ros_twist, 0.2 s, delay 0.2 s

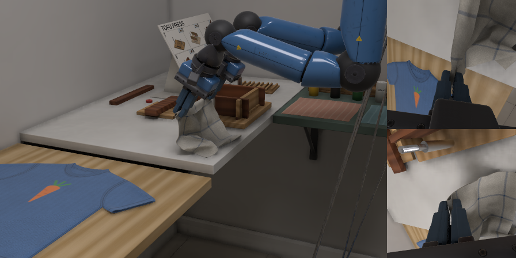R 503 62 125, 49 0 -87, -87 6 -49, 8. L 499 243 124, 49 0 -87, -87 -1 -49, 8. Base. Camera -119 1388 506, 43 -85 -32, -89 -45 -1

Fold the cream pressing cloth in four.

right_twist: {linear: {x: 0.037, y: -0.007, z: -0.036}, angular: {x: -0.02, y: 0.08, z: 0.00}}
right_gripper: {position: 0.008}
left_twist: {linear: {x: 0.037, y: -0.001, z: -0.032}, angular: {x: -0.01, y: 0.08, z: 0.00}}
left_gripper: {position: 0.007}
cmd_vel: {linear: {x: 0.000, y: 0.000}, angular: {z: 0.00}}
